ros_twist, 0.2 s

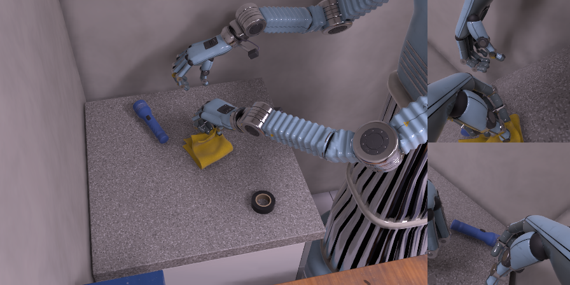R 604 -265 978, 0 1 -100, 100 0 0, 40, tips 16 61 127, 25 117 128, 7 117 127, -11 118 123, -27 120 107. L 574 -134 919, 4 -7 -100, -51 85 -8, 7, tips 16 -72 128, 25 -93 127, 7 -98 127, -11 -92 123, -28 -94 107. Camera 773 812 1935, -13 -65 -75, -98 20 0

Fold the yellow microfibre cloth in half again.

right_twist: {linear: {x: -0.001, y: -0.001, z: 0.000}, angular: {x: 0.00, y: 0.00, z: 0.00}}
right_gripper: {position: 0.040}
right_thumb: {thumb_x: 0.000, thumb_y: 0.000, thumb_z: 0.000}
right_index: {index_x: 0.000, index_y: 0.000, index_z: 0.000}
right_middle: {middle_x: 0.000, middle_y: 0.000, middle_z: 0.000}
right_ring: {ring_x: 0.000, ring_y: 0.000, ring_z: 0.000}
right_little: {little_x: 0.000, little_y: 0.000, little_z: 0.000}
left_twist: {linear: {x: -0.035, y: 0.083, z: 0.106}, angular: {x: 0.22, y: 0.13, z: -0.09}}
left_gripper: {position: 0.000}
left_thumb: {thumb_x: 0.002, thumb_y: -0.049, thumb_z: -0.011}
left_index: {index_x: 0.000, index_y: -0.007, index_z: 0.000}
left_middle: {middle_x: 0.000, middle_y: 0.010, middle_z: 0.002}
left_ring: {ring_x: 0.000, ring_y: 0.000, ring_z: 0.000}
left_little: {little_x: 0.000, little_y: 0.000, little_z: 0.000}
